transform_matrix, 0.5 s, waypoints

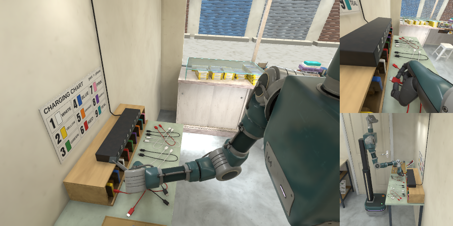R 513 -237 50, 49 -14 -86, -29 -96 0, 3, tips 18 36 106, 18 63 107, 6 45 62, -10 43 56, -22 42 51. Base. Camera 291 280 731, 9 -84 -54, -99 -12 3
matrix: 0.821 -0.288 0.493 0.513 -0.249 -0.958 -0.144 -0.237 0.514 -0.005 -0.858 0.050; gripper: 0.003; thumb: 0.018 0.036 0.106; index: 0.018 0.063 0.107; middle: 0.006 0.045 0.062; ring: -0.010 0.043 0.056; little: -0.022 0.042 0.051
base: 0.000 0.000 0.000

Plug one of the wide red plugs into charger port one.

matrix: 0.879 -0.155 0.450 0.498 -0.131 -0.988 -0.084 -0.247 0.458 0.015 -0.889 0.098; gripper: 0.000; thumb: 0.019 0.043 0.102; index: 0.019 0.058 0.105; middle: 0.006 0.044 0.063; little: -0.021 0.042 0.051
